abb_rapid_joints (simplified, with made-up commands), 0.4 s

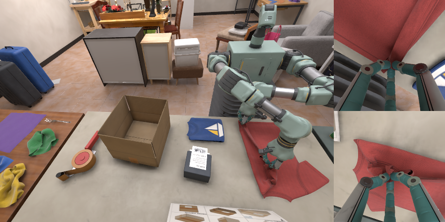R joints 106 1 -120 64 -91 80 47, 608 9 871, 12 0 -99, -97 23 -12, 2, tips 0 -7 147, 9 6 146, -7 6 146. L joints 96 5 -98 120 -118 96 62, 327 -43 844, 0 0 -100, 92 -39 0, 4, tips 0 15 144, 8 0 145, -7 1 146. Torso joints 267. Base. Camera 965 -385 1561, -69 -13 -71, -12 99 -7
T_ROB_R: MoveAbsJ [106.0,0.9,-119.6,64.0,-90.8,80.4,46.6], v10, fine, tool0;
T_ROB_R: g_MoveTo 1.8;
T_ROB_R: Set_thumb [0.0,-6.6,146.8];
T_ROB_R: Set_index [8.7,6.1,146.3];
T_ROB_R: Set_middle [-6.9,6.3,146.2];
T_ROB_L: MoveAbsJ [96.3,5.1,-98.2,119.6,-117.6,96.3,61.8], v10, fine, tool0;
T_ROB_L: g_MoveTo 4.4;
T_ROB_L: Set_thumb [0.0,15.4,143.6];
T_ROB_L: Set_index [8.1,0.1,145.1];
T_ROB_L: Set_middle [-7.0,0.7,145.8];
Set_torso [267.1];
Set_base [0.0,0.0,0.0];

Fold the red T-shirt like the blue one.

T_ROB_R: MoveAbsJ [103.2,-0.9,-119.9,62.8,-92.1,78.0,49.1], v80, fine, tool0;
T_ROB_R: g_MoveTo 34.1;
T_ROB_R: Set_thumb [0.0,20.9,127.2];
T_ROB_R: Set_index [-22.8,-13.6,118.6];
T_ROB_R: Set_middle [24.3,-13.4,118.0];
T_ROB_L: MoveAbsJ [95.5,5.6,-99.2,120.1,-118.7,95.7,62.1], v30, fine, tool0;
T_ROB_L: g_MoveTo 25.7;
T_ROB_L: Set_thumb [0.0,-3.9,132.2];
T_ROB_L: Set_index [-24.5,14.0,118.3];
T_ROB_L: Set_middle [25.4,14.7,117.2];
